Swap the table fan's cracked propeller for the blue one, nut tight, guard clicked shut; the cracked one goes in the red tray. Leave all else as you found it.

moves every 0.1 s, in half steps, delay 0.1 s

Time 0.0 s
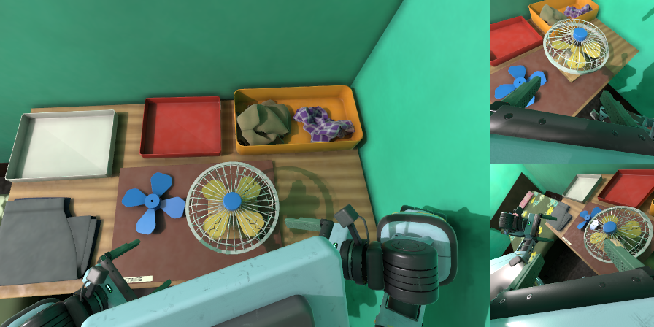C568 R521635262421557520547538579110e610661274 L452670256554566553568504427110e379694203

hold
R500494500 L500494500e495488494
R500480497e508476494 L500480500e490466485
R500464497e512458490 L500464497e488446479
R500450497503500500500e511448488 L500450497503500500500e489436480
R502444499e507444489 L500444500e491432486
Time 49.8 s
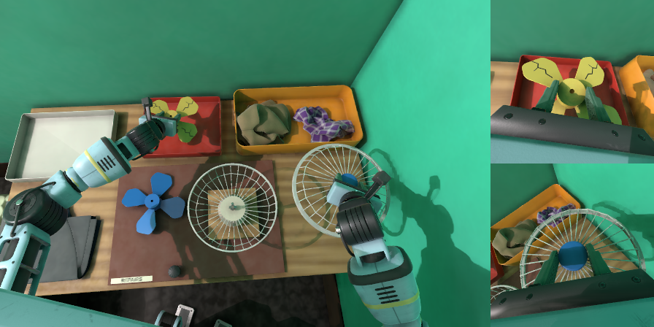C568 R579674307528572564592500460050e586656202 L439713382510564576599499489048e385668282

L498528501
L502508499
hold
hold
L500518497
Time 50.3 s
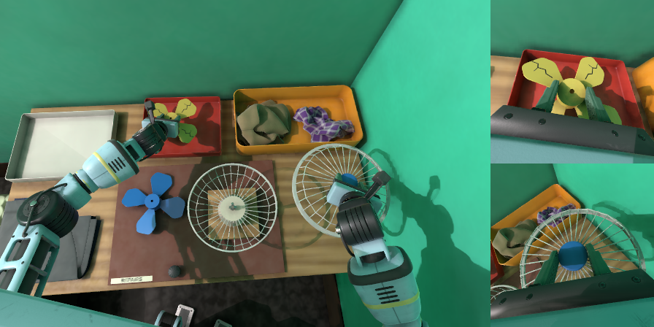C568 R579673307527572564592500460050e586656202 L439718383508564576599500490048e387670282

L499536496
L498544494
L499540496
L501536494
L501530494
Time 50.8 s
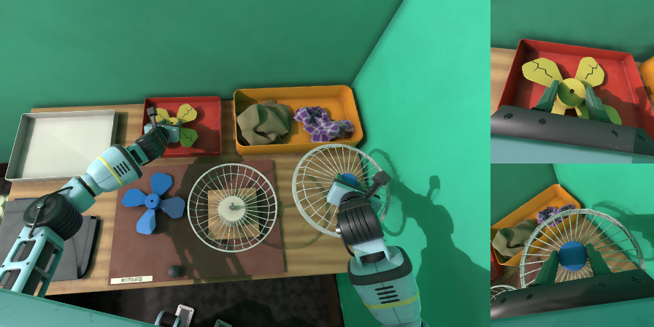C568 R579674307527572564592500460050e586656202 L438726382508564576599500490048e389674280

L499516496
hold
L499508498
hold
hold
L500500500500500500500
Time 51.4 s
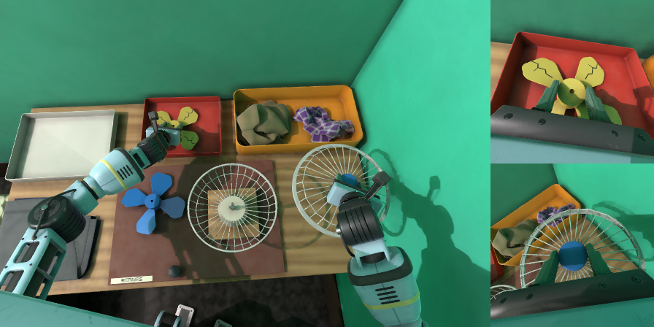C568 R579674306527572564592500460050e586656202 L438729382508564577599499490048e389675280

hold
hold
hold
L500504500500498500522
L499508498
L499506498498500501500
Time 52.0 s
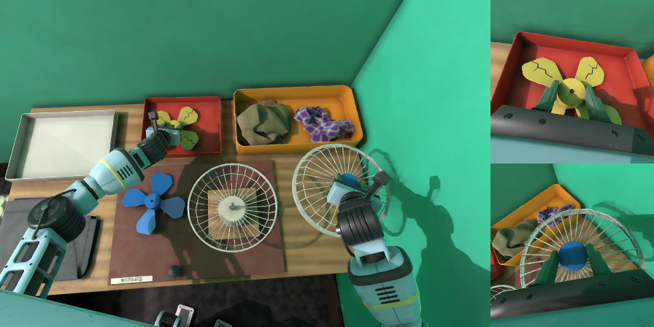C568 R579673307527572564592500460050e586656202 L438730382508564577600499491059e389676279

L499498498
L499480486
L496464470
L492454449498496501500
L493456431497492500500
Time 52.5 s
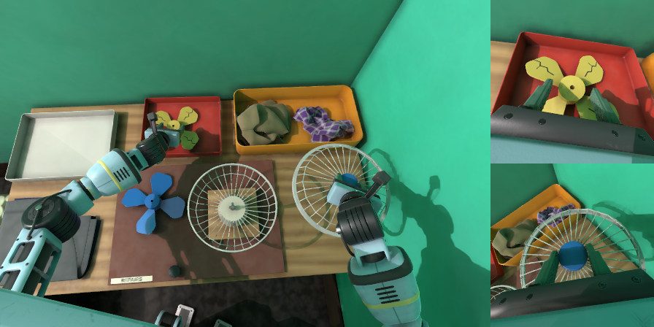C568 R579674307527572564592501460050e586656202 L438725377507564576600500491070e381674279

L492468408494486499500
L487480389493480501500
L486490379492478499500e458504483
L486492379492476499500e467504485
L486494379490476500500e479510487
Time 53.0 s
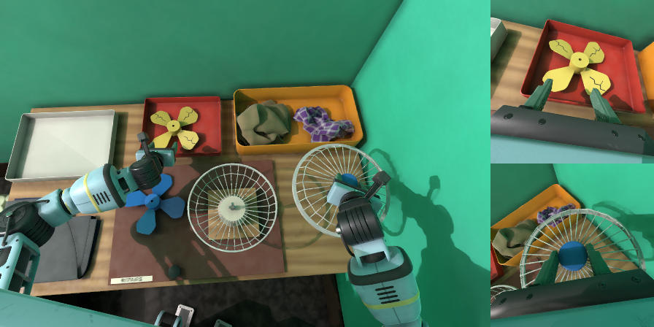C568 R579673307527572564592501460050e586655201 L435718349496568573600499506070e367675274

L487498376489476499500e486514486
L487496376489474499500e492500496
L488496378489476499500e498478510
L488496388490478500500e502466519
L488498401492482499504e508466519
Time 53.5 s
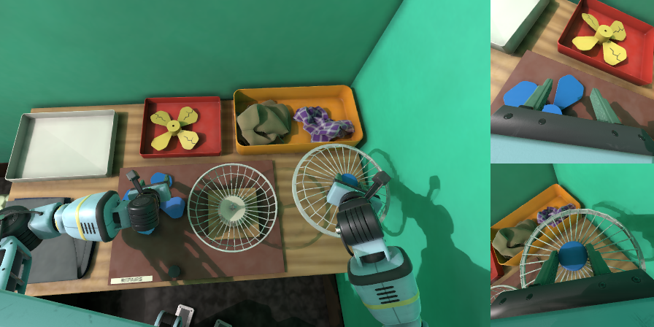C568 R579674307527572564592500460050e586655202 L432717316482574564596499528070e365672274

L492502427494488499500e510474515
L494500455496492501500e509480511
L498500478e508488506
hold
hold
